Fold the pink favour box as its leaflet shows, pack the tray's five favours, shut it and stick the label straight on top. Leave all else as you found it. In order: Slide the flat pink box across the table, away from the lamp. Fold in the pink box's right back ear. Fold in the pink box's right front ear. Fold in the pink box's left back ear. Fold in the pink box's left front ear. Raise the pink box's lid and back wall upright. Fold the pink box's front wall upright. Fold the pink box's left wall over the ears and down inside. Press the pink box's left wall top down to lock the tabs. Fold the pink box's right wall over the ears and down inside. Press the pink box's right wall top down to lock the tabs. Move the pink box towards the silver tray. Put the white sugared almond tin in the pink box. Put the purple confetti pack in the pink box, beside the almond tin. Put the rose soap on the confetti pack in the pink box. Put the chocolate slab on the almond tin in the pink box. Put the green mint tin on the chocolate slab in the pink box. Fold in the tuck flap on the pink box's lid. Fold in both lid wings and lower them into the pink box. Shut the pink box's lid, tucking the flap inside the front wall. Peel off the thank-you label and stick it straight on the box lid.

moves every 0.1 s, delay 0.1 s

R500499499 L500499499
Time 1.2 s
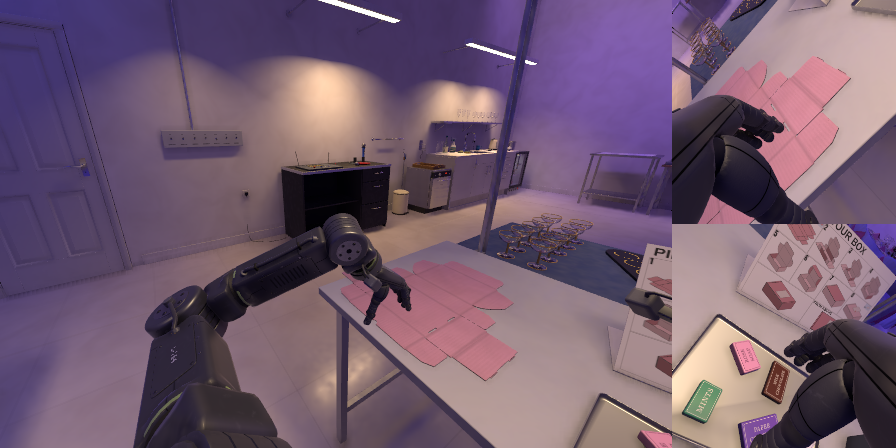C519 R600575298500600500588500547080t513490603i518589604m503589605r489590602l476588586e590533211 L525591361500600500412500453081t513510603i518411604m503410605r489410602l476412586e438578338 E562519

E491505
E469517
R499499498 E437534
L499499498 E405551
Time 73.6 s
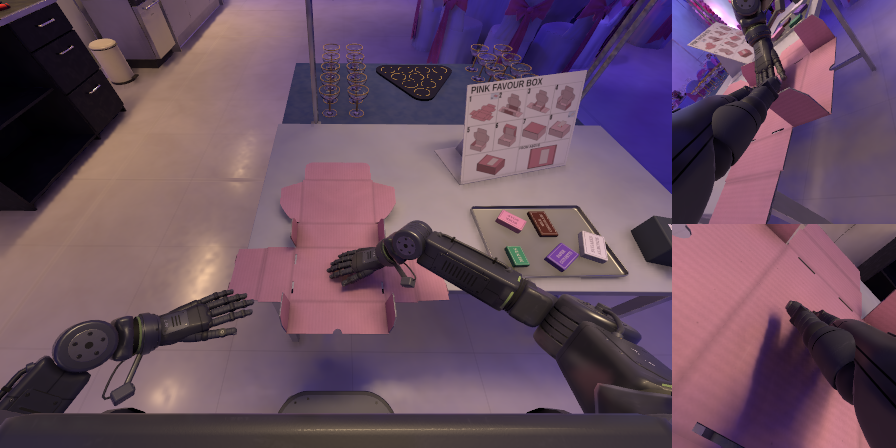C553 R517663323505600501401505509025t547587563i522620581m504630584r485622582l467603572e592606274 L439643284521597512416524452024t546413562i523380581m503371586r485378582l466397571e393596199 E500553

L493501528501497498500
L485503556502493496500
L480504576503491495500
L480504582504490494500
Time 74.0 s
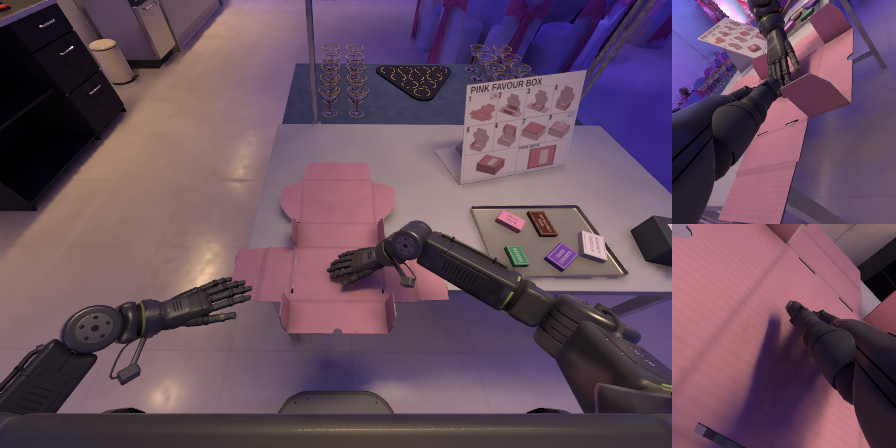C553 R517663324505600501401505509025t547587563i522620581m503630584r485622582l467603572e592606274 L436644295523596514419527449024t546413562i523380581m503371586r485378582l466397571e392599205 E500553

L480504582505489495500e507527560
L481504581505489495500e512526560
L485510575505490495500
L491516570504491496500
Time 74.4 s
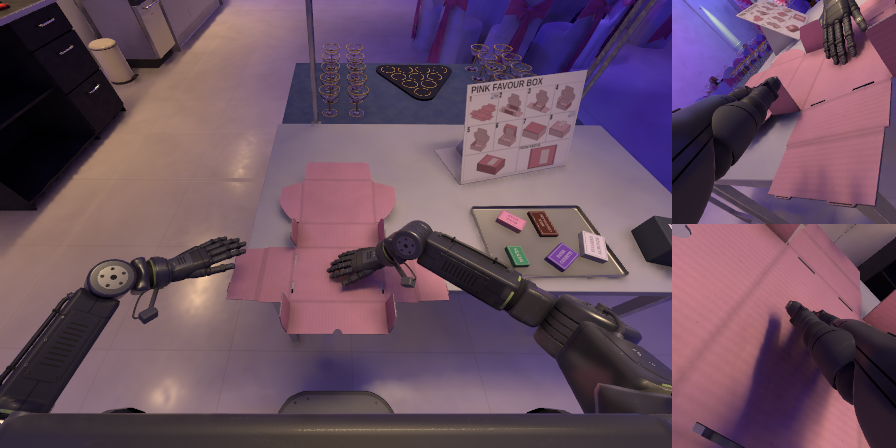C553 R518663323505600501401505509025t547587563i522620581m504630584r485622582l467603572e592606273 L429646324528594521428535440024t546413562i523380581m503371586r485378582l466397571e394609230 E500553

L499524564504493497500
L506528560504494498500
L511532557503495498500
L514533557503495498500
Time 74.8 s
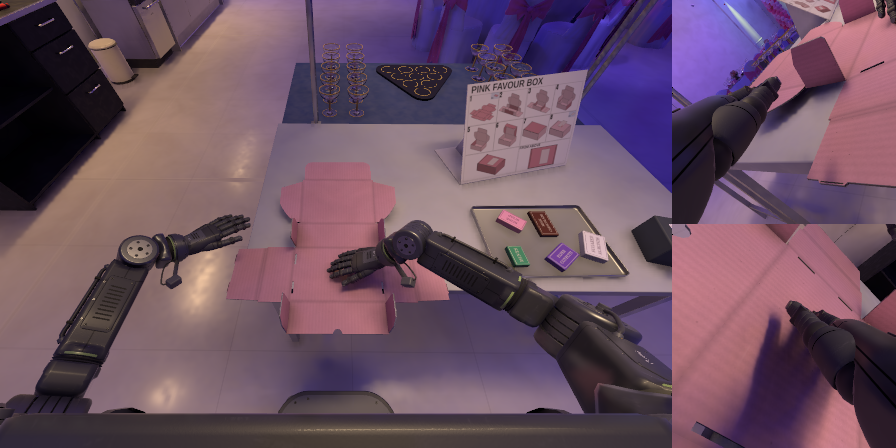C553 R518662323505600501400505509025t547587563i522620581m504630584r485622582l467603572e592606273 L429655345530592527434540437024t546413562i523380581m503371586r485378582l466397571e403615247 E500553

Rm500473521 L515531558503495498500
L515529557503496499500
L515527553503496499500
L514526548503496500500
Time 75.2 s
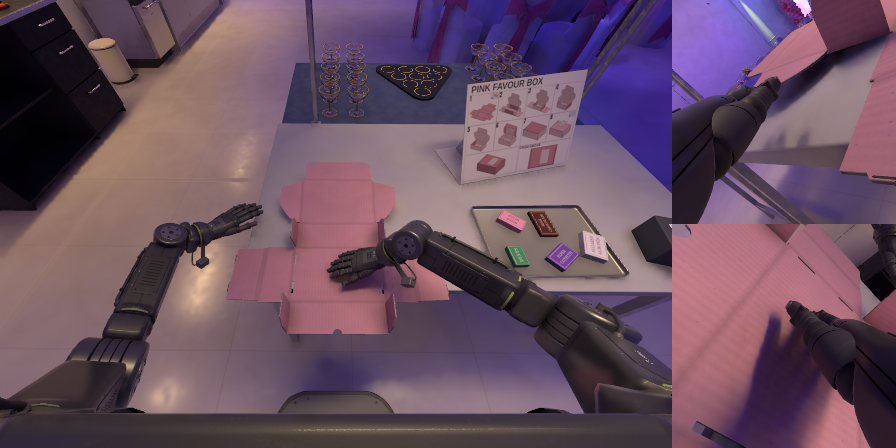C553 R518662323505600501400505509025t547587563i522620581m504630584r485622582l467603572e592606273 L433665363532590530438544435024t546413562i523380581m503371586r485378582l466397571e416615267 E500553

Rm500472521 L517523540502497500500
L529516528
L540509517
L548505507500499501500
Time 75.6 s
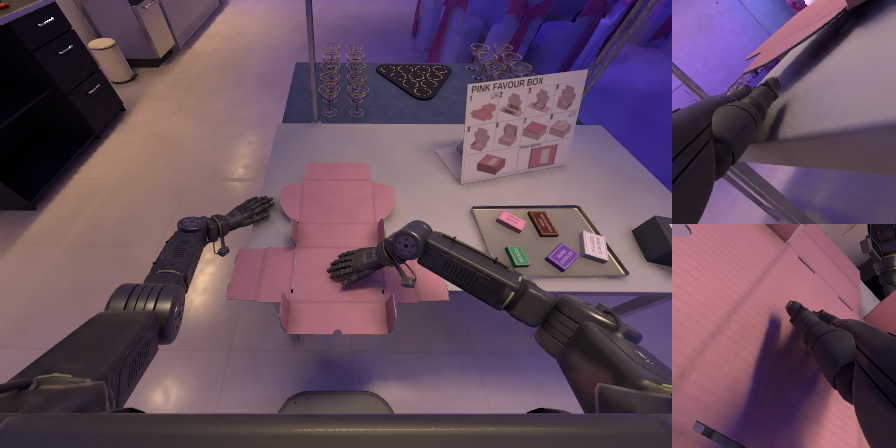C553 R517662323505600501400505509025t547587563i522620581m504630584r485622582l467603572e592606273 L441671374532589533440545434024t546413562i523380581m503371586r485378582l466397571e426608283 E500553

L551503501
L552501499
Rm500472521 L548494498501501499500
L534479498502505498500
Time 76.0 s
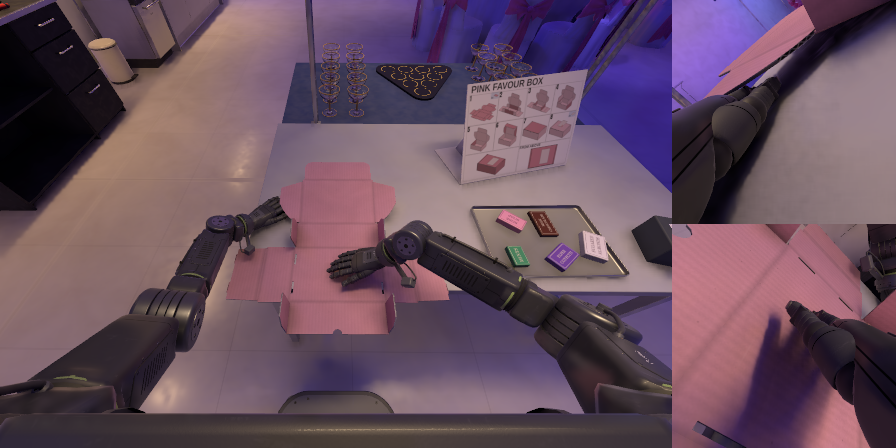C553 R517662323505600501400505509025t547587563i522620581m504630584r485622582l467603572e592606273 L457672375531589533440545434024t546413562i523380581m503371586r485378582l466397571e433613280 E500553

L517465495502509498500
L505455493501512499500
L498452490499515501500e473494496
L496452487497518504500e471488502
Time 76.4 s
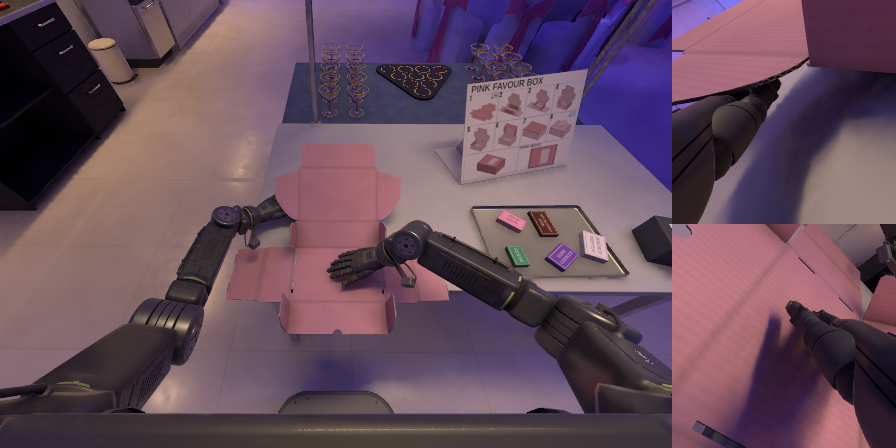C553 R517662323505600501400505509025t547587563i522620581m504630584r485622582l467603572e592606273 L462659373535589530433546442024t546413562i523380581m503371586r485378582l466397571e428614276 E500553

L494454483495520507500
L493456478494521508500
L492460475494522508500
L492465474495521508500
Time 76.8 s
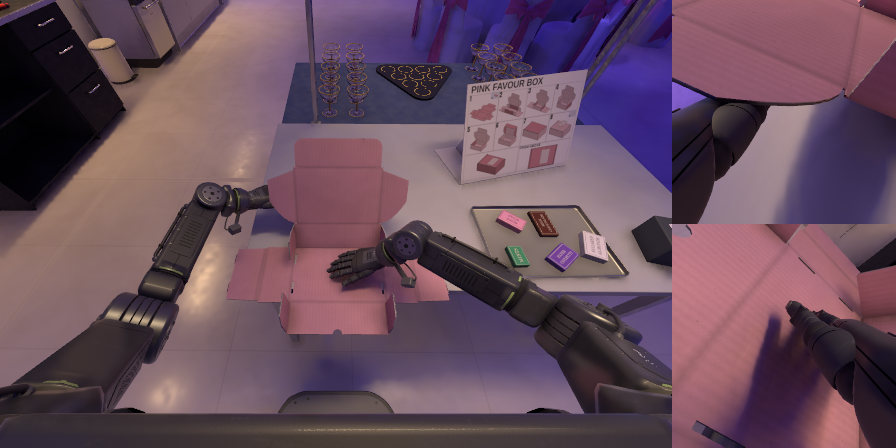C553 R517663323505600501400505509025t547587563i522620581m504630584r485622582l467603572e592606273 L460645366533593518418537457024t546413562i523380581m503371586r485378582l466397571e419610277 E500553

L493470475496519506500e477483505
L494476476498517504500e477483503
L495481476498516502500e477483502
L496485478499515501500e479485501
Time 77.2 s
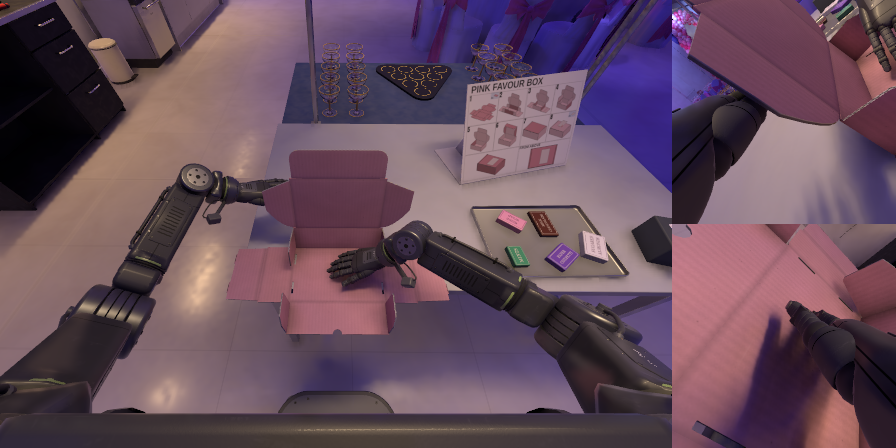C553 R517663323505600501400505509025t547587563i522620581m504630584r485622582l467603572e592606273 L458637358530595509409531473024t545412562i523380581m503371586r485378582l466397571e411605278 E500553

L497488481499513500500e483487501
Rm500471521 Le489491501
hold
hold
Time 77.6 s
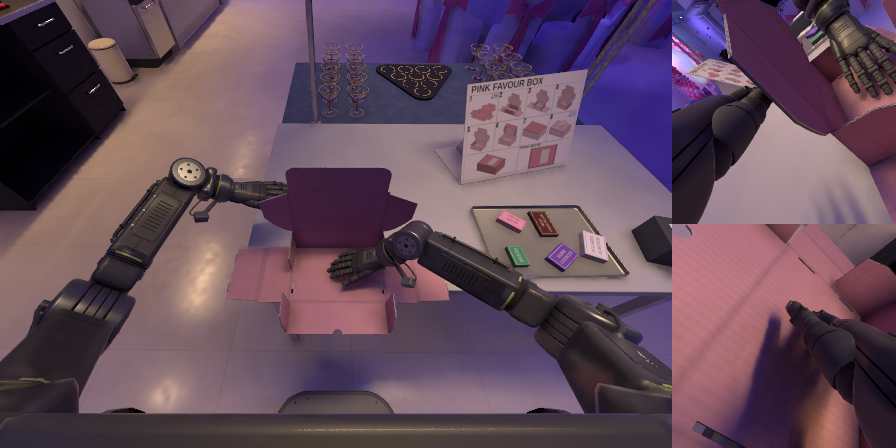C553 R517662323505600501400505509025t547587563i522620581m504629585r485622582l467603572e592606273 L457634353530595505406531483024t544412563i523380581m503371586r485378582l466397571e407601278 E500553

Rm500472521
L501499499
R504508498498500493500 Lt503501500
hold
hold
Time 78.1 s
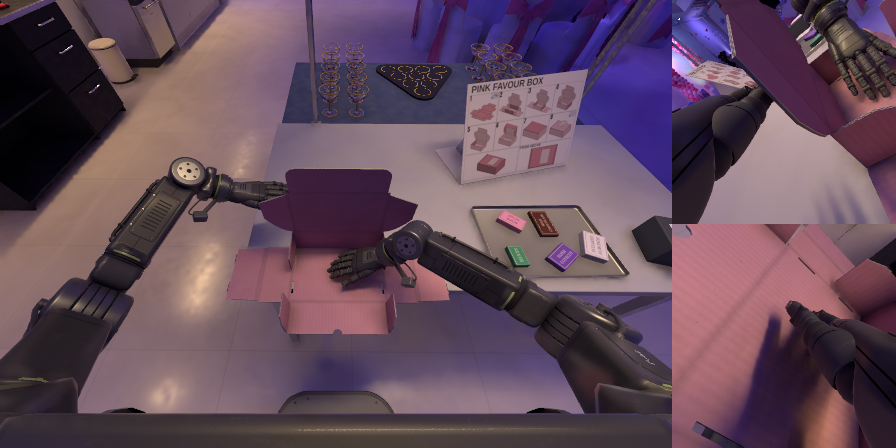C553 R518662323505600500400505509025t547587563i522620581m503630585r485622582l467603572e592606273 L457633353531595505406531483024t545412563i523380581m503371586r485378582l466397571e407601278 E500553

Lt503501500
Lt504501500
hold
Lt504501499
Lt503501499
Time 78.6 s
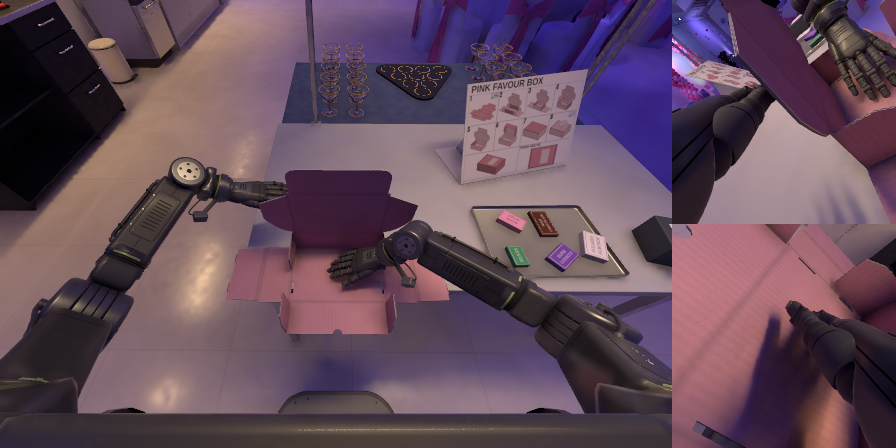C553 R518662323505600500400505509025t547587563i522620581m503630585r485622582l467603572e592606273 L457633353531595505406531483025t547413563i523380581m503371586r485378582l466397571e407601278 E500553

Rm501472521 Lt502501499
Lt503501499
L501499499t502501500
Lt505502500
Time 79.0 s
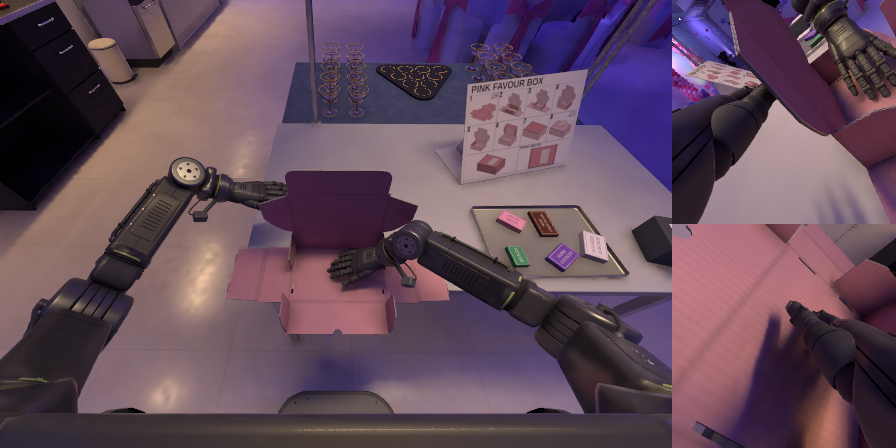C553 R518662323505600500400505509025t547587563i522620581m504630585r485622582l467603572e592606273 L457633353531595505406531483025t547413562i523380581m503371586r485378582l466397571e407601278 E500553

R503510498496500496500
R503512498494500500500
R503514498492500503500
R503515498491501504500
